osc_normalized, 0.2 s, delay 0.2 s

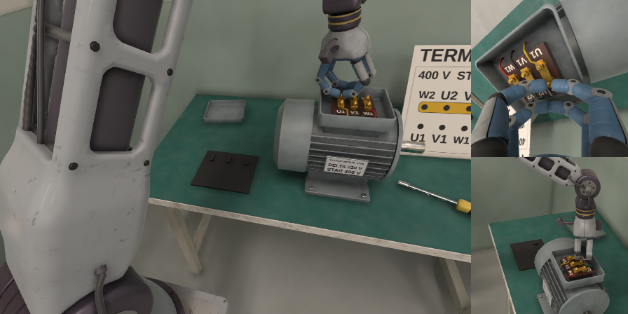R 850 -308 228, 1 -21 -98, 44 88 -19, 5, tips 19 -10 131, 18 10 131, -18 6 130, -18 -6 130. Base. Camera 275 -214 535, 70 23 -68, 25 -96 -7

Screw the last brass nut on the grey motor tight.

[-0.012, -0.014, 0.001, -0.004, -0.004, -0.215, 1.00, 0.000, 0.000, 0.000, 0.000, 0.000, 0.000, 0.000, 0.000, 0.000, 0.000, 0.000, 0.000, 0.000, 0.000, 0.000]
